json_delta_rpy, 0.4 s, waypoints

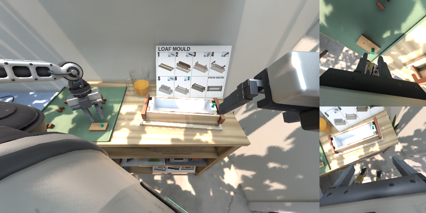R 313 -58 318, 38 14 -91, 34 -94 0, 110. L 214 430 85, -15 -21 -97, 82 -57 0, 30. Base. Head 30 48. Camera 108 39 478, 58 34 -74, 50 -87 0

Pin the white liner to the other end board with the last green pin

{"left": {"position": {"x": -5.0, "y": -7.5, "z": -45.2}}}
